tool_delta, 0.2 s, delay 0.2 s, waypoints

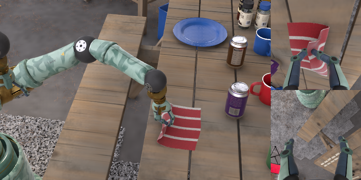R -318 714 791, 0 100 0, 80 0 60, 83, tips 0 -50 96, 0 49 97. L 101 925 920, 23 97 -4, -95 23 22, 0, tips 0 -4 90, 0 -10 98. Camera 1279, 0 65 76, 100 -1 0

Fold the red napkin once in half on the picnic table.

R500500500500500500500 L499492499519500500500t500497498i500507497
